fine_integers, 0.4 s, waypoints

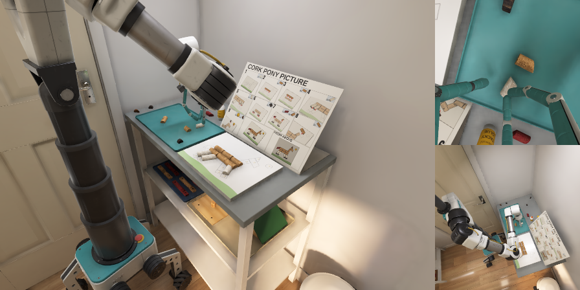R 462 -92 51, 10 -4 -99, 27 96 -1, 24, tips 0 -42 200, 6 3 200, -6 3 200. Base. Camera -179 -805 532, 61 57 -55, 68 -73 0
46175,-9202,5055,4143,30045,-345,2440,0,-4224,19970,609,325,19971,-593,305,19974,0,0,0

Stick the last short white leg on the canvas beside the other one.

47323,-7219,3374,4400,29907,-328,2397,0,-4244,19972,585,352,19970,-540,363,19959,-2,0,1
